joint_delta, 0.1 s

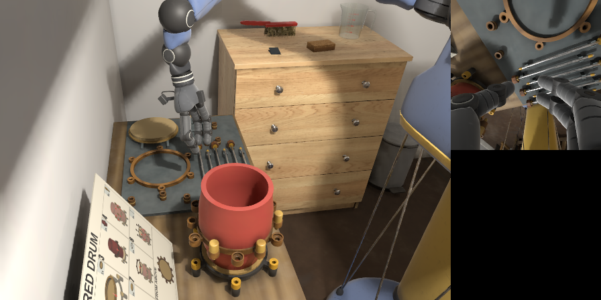R joints 101 54 -115 106 -69 18 -99, 680 -321 165, -17 23 -96, -50 -86 -11, 35, tips 0 -29 177, 15 28 178, -15 28 178. Torso joints 742. Base. Camera 810 571 782, -19 -79 -58, -98 21 3

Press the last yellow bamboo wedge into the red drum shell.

R514515471471480509397501t500500500i500500500m500501500 B500500500
